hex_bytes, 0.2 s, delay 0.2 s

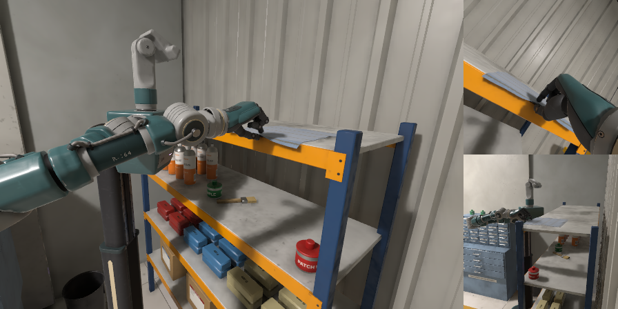R 72 82 579, 63 60 50, 47 -80 37, 0, tips 15 37 124, 16 57 126, 6 43 75, -10 40 66, -22 39 59. Camera 1490, 1 24 97, 100 -3 0

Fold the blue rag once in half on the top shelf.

800800800800800800FFF80181F8018097DA7FC800800800800800800800800800
